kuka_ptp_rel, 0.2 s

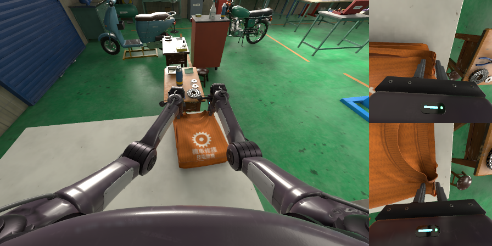R joints 46 -5 -3 47 6 -83 -98, 700 -170 89, 17 2 -98, 98 13 17, 26. L joints 46 -14 -17 46 17 -83 102, 672 41 88, 17 2 -99, 98 12 17, 26. Torso joints 788. Base. Head 0 52. Camera 133 -1 693, 62 0 -79, 0 -100 0

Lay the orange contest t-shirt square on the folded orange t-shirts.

R: PTP_REL {A1 0.14, A2 -0.19, A3 0.65, A4 -0.39, A5 -0.44, A6 2.60, A7 0.01}
R: GRIP(25.7)
L: PTP_REL {A1 0.31, A2 0.17, A3 -0.64, A4 -0.53, A5 0.20, A6 2.43, A7 0.17}
L: GRIP(25.9)
